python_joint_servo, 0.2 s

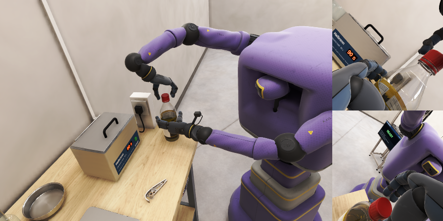R joints 120 21 -134 51 -30 112 34, 515 -274 247, 1 -1 -100, -97 24 -1, 46, tips 16 10 106, 26 71 106, 7 71 106. L joints 59 -12 -78 53 63 7 77, 516 -270 135, -16 -99 0, -99 16 0, 83, tips 17 15 103, 26 -97 104, 7 -97 104. Torso joints 387. Camera 790 443 676, -29 -78 -55, -89 43 -15
right.servo_j([2.095, 0.358, -2.347, 0.891, -0.526, 1.960, 0.590])
right.gripper.move(0.046)
right.move_thumb(0.016, 0.010, 0.106)
right.move_index(0.026, 0.071, 0.106)
right.move_middle(0.007, 0.071, 0.106)
left.servo_j([1.027, -0.202, -1.362, 0.932, 1.108, 0.118, 1.350])
left.gripper.move(0.083)
left.move_thumb(0.017, 0.015, 0.103)
left.move_index(0.026, -0.097, 0.104)
left.move_middle(0.007, -0.097, 0.104)
torso.move(0.387)

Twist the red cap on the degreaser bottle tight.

right.servo_j([2.183, 0.422, -2.321, 1.007, -0.524, 1.897, 0.679])
right.gripper.move(0.056)
right.move_thumb(0.017, 0.004, 0.105)
right.move_index(0.026, 0.076, 0.106)
right.move_middle(0.007, 0.076, 0.106)
left.servo_j([1.000, -0.106, -1.324, 1.051, 1.105, 0.081, 1.327])
left.move_thumb(0.016, 0.021, 0.098)
left.move_index(0.026, -0.102, 0.101)
left.move_middle(0.007, -0.102, 0.101)
